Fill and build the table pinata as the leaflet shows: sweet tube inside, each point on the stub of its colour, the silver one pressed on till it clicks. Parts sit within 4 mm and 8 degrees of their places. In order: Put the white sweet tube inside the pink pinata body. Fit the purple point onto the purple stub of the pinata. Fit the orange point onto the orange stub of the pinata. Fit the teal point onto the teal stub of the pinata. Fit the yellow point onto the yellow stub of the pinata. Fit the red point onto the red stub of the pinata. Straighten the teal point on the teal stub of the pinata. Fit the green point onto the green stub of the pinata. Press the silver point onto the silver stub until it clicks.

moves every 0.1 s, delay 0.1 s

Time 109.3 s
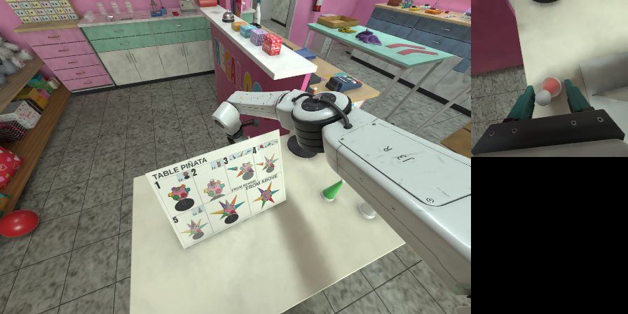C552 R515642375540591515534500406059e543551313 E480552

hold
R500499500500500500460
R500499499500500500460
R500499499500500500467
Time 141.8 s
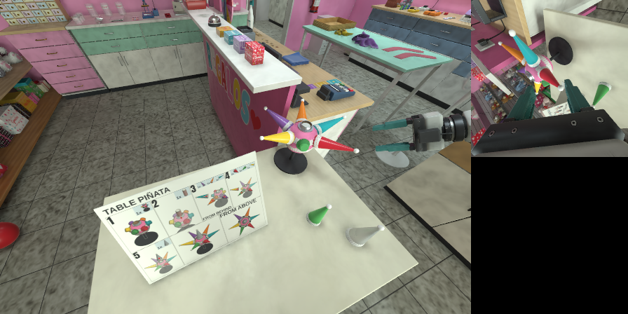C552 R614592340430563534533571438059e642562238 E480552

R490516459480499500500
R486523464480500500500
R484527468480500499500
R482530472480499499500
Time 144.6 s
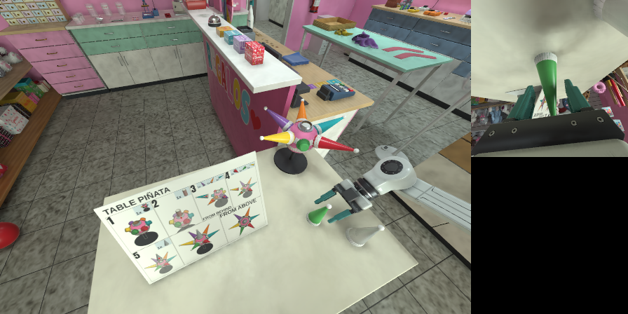C552 R574640298434571476534500406059e637573237 E480552

R490508496
R494504497
R498502499
hold
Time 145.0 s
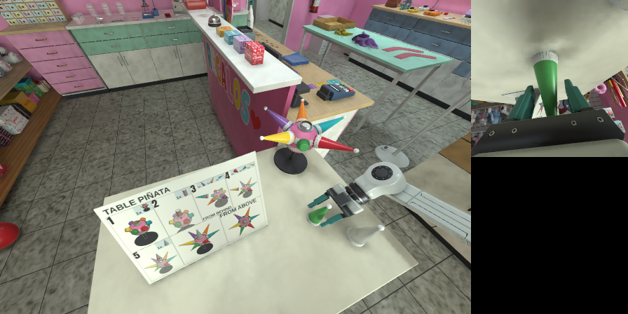C552 R571642297434571476534500406059e636575236 E480552

R500500500
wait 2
R500499500500500500460
R500499500500500500460
R500500500500500500460
hold
R500500500
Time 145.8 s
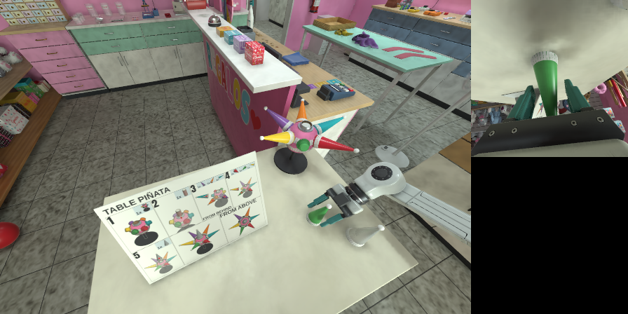C552 R571642297434571476534500406054e636576236 E480552

R500499500500500500460
R500499500500500500460
hold
R500500500
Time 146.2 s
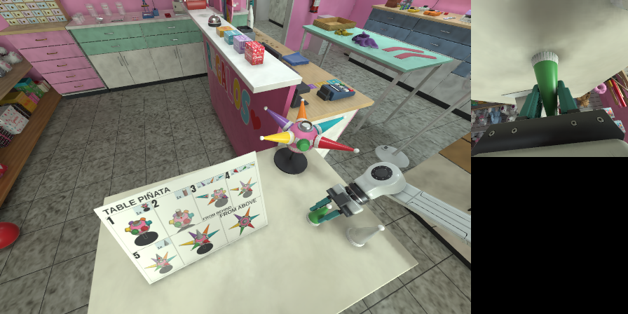C552 R571642297434571476534500406033e636576236 E480552

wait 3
R500497500
R500493500
R499484502501500500500
R497478505503499500500
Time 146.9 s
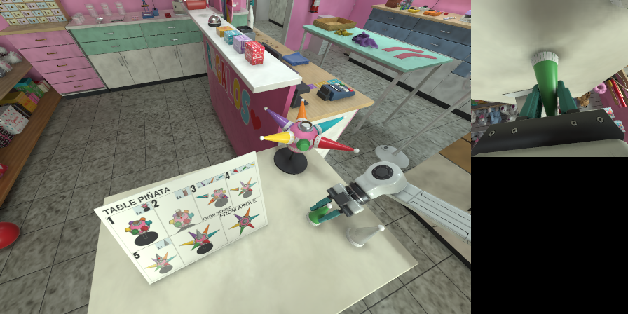C552 R571641297434571476534500406032e636575236 E480552

R497478508508499499500
R497481510513498498500
R496484511516498497500
R495485513518498496500
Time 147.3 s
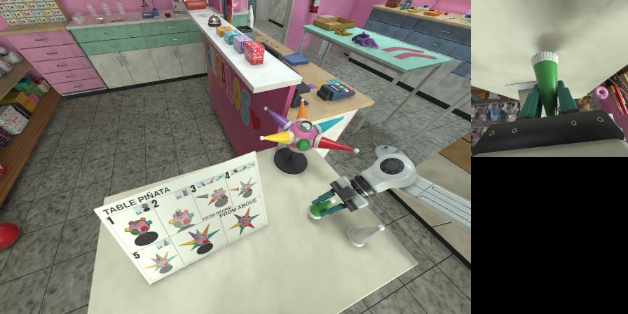C552 R570632300435574483536509407032e639571235 E480552

R495486514519498496500e501499491
R495487515519497496500
R494487515518497496500
R494487515518497495500
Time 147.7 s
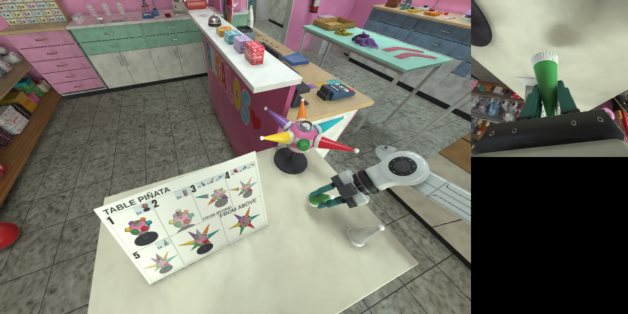C552 R568626306440580501540531414032e640570231 E480552

R494488516518498495500
R494488517518498495500
R494488517518497494500
R494488517518497493500
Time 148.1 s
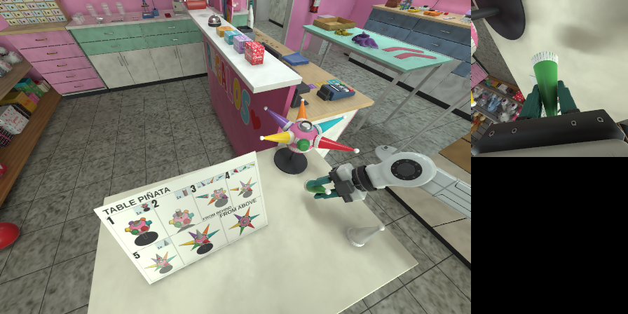C552 R565621312446582520546549426032e640569230 E480552

R494489517517497493500
R494489516517498493500
R494488516517498493500
R493487517517498492500
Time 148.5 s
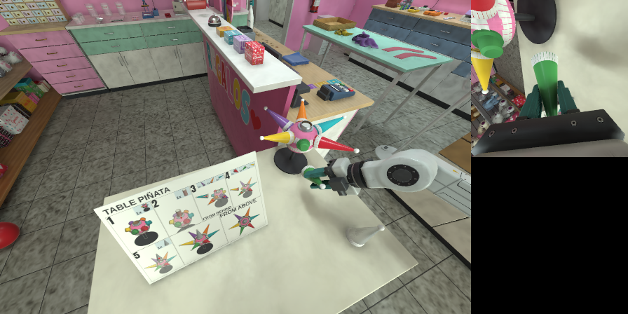C552 R563617320453579539555561443032e640568231 E480552

R493487517517498492500
R494488516515498493500
R494487515511498495500
R493486515507499496500
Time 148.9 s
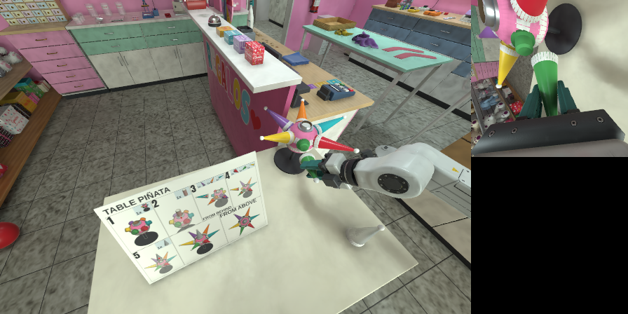C552 R560611328460572557564566461032e639569234 E480552

R495489511504500498500
R497493506
R498497502
R499499501
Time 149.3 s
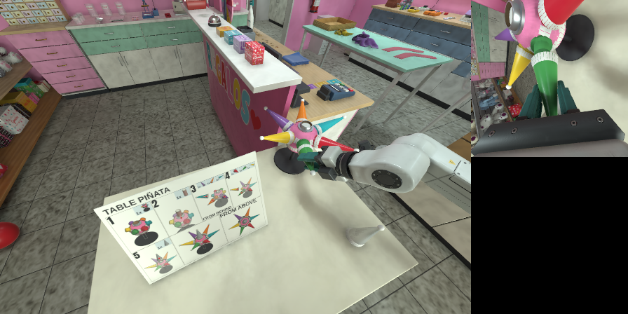C552 R558607332462570560566566465032e639570237 E480552

hold
hold
hold
R501501503500500499509
R501502507
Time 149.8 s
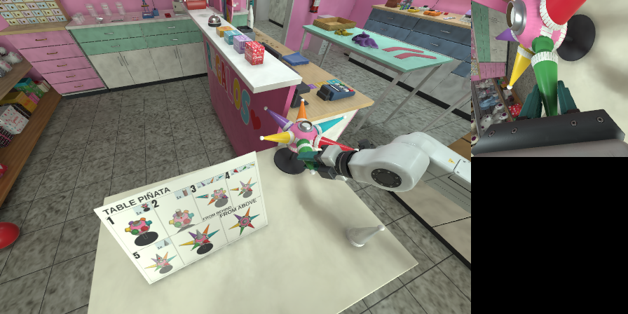C552 R558607332462570560566566465032e639570238 E480552

R502504511
R503505514
R503504515
R502504513
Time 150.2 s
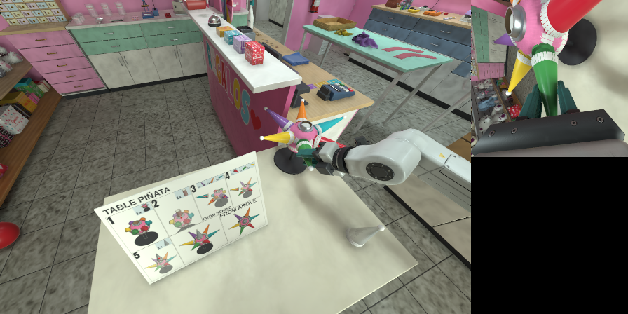C552 R559609338462570560567566465032e638570242 E480552

R502503509
R502502506
R501502504
R502504505
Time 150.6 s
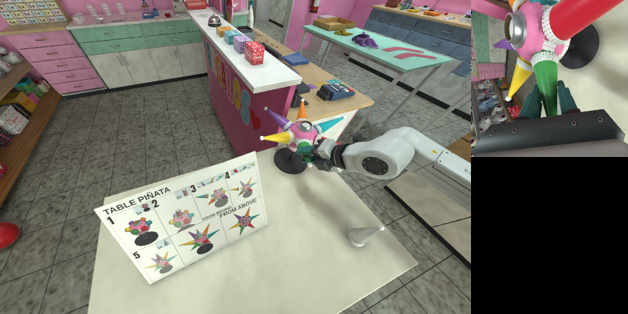C552 R560610340462570560567566465033e637570244 E480552

R502505504500500500509
hold
R502502502499501500509
hold
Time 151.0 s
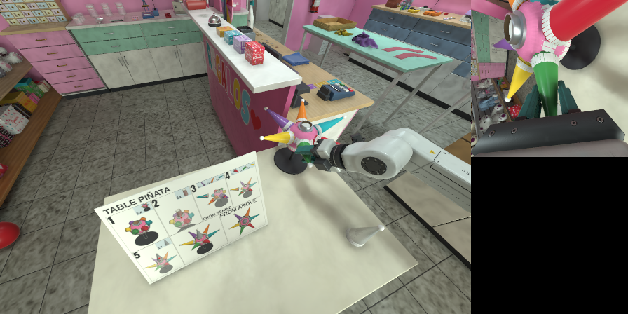C552 R560610341462570561567566466035e637570244 E480552

hold
R502502501500500500517
hold
hold
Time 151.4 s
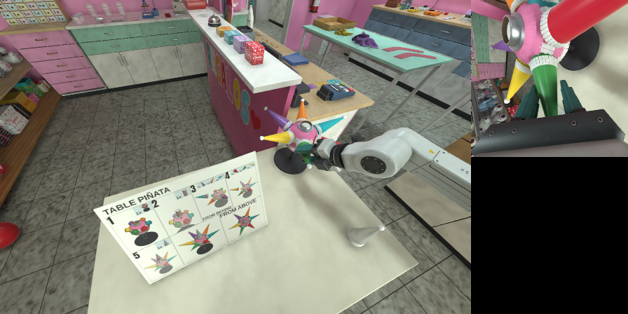C552 R560611342462570560567566465052e637570244 E480552

hold
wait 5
R499499500
hold
hold
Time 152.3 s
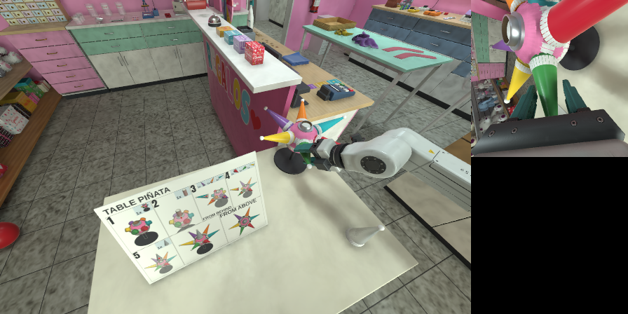C552 R560611341462570560567566465052e637570244 E480552

hold
R500497497
R500495494500500500497
R500496496500501500509
hold
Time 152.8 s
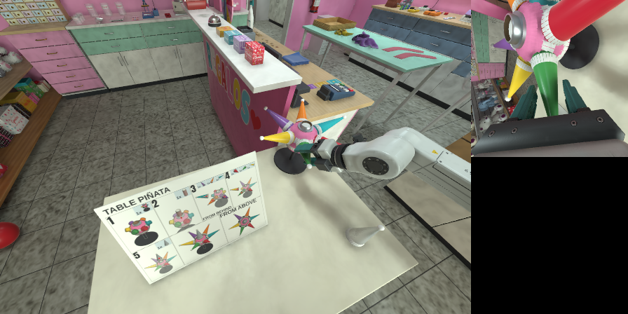C552 R560610340462570560567566465052e637570243 E480552

R499500500
hold
R500500499500499500497
hold
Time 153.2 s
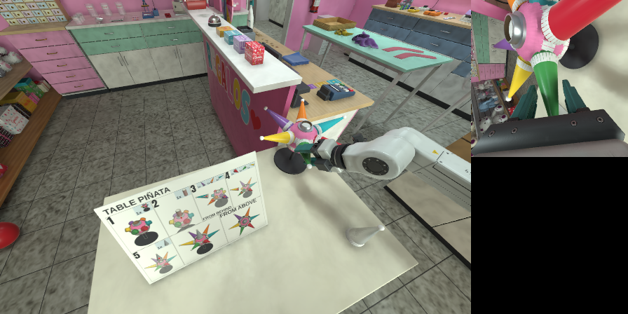C552 R560610340462570560566566465051e637570243 E480552

R500500500500500500500
hold
hold
R500499500500500500497
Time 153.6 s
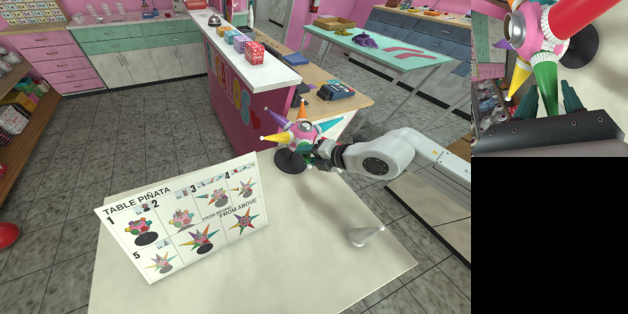C552 R560610340462570560566566465046e637570243 E480552

hold
R500499500500500500497
hold
R500500500500500500497
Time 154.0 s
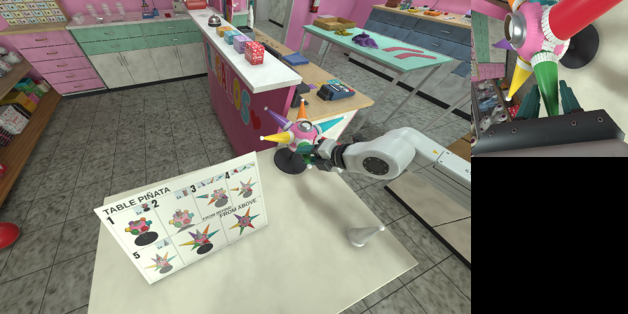C552 R560610340462570560566566465040e637570243 E480552

hold
R500500500500500500497
hold
R500500500500500500497
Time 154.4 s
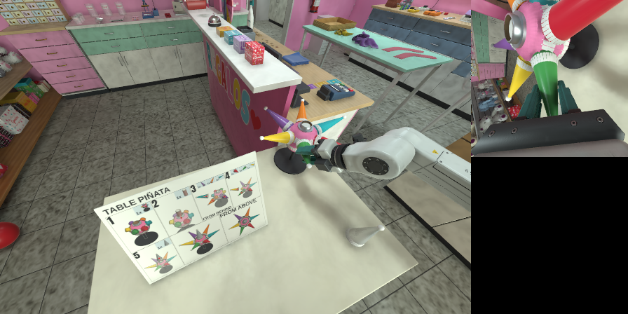C552 R560610340462570560566566465034e637570243 E480552

hold
R500499499
R499498495500500500496
R498497492500500500509
R499498494
R500499498
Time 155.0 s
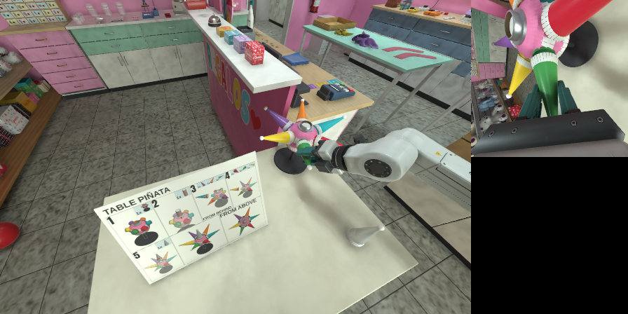C552 R559609338462570560566566465034e638570242 E480552

R501500502
R501501505
R501502506
R501502505
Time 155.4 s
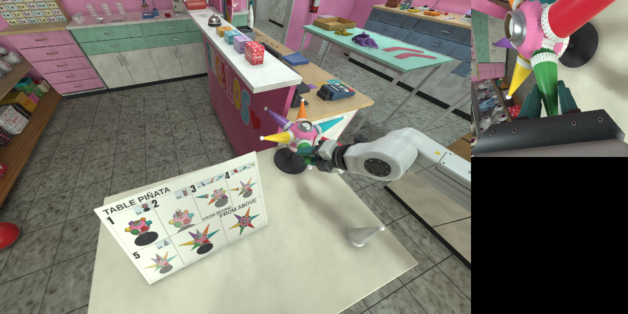C552 R560609339462570560566566465034e638570242 E480552

R500501504
R501501503
R501503503
R502505504
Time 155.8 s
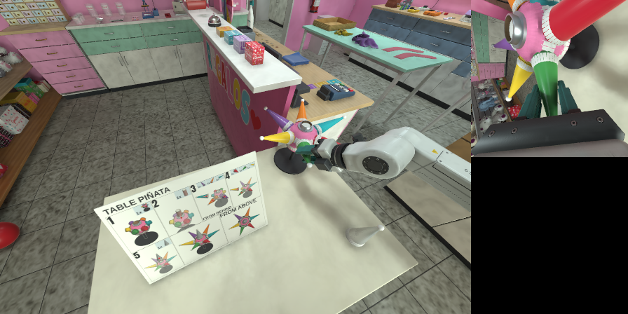C552 R560610340462570560567566465034e637570243 E480552

R502504503500500500509
hold
hold
hold
R502503502499501499500
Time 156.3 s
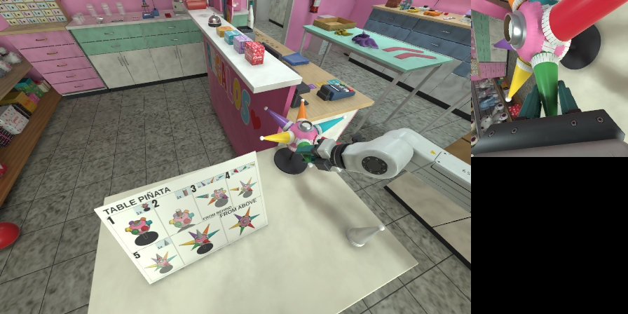C552 R560610341461570560566567466035e637570243 E480552

hold
hold
hold
R503501501500501500517
hold
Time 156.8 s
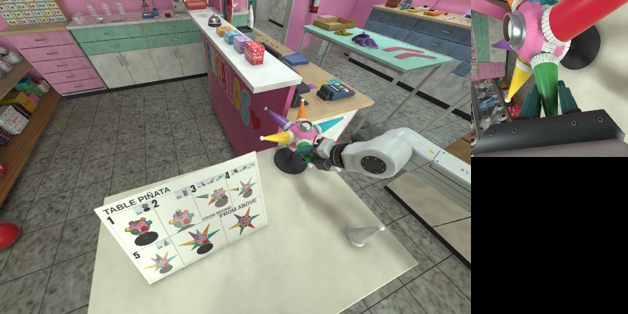C552 R560611341462570560566566466035e637571244 E480552

hold
hold
hold
hold
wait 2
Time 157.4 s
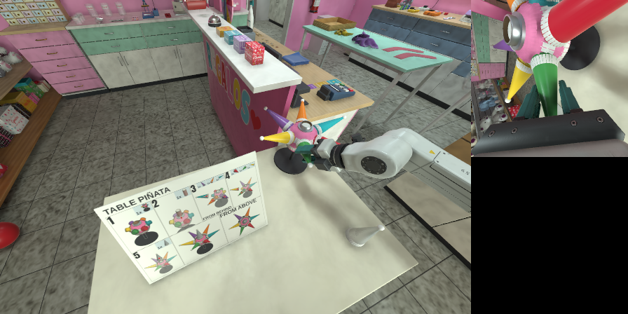C552 R560611341462570560566566465043e637571244 E480552

R500500499
hold
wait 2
R501498499500500500507
R503494497
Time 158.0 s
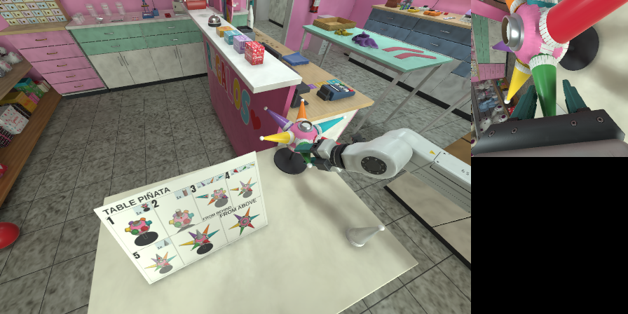C552 R560611341462570560566566465052e637571243 E480552

R508487491
R514481486498500499500
R521477479494499495500
R526477473491497491500
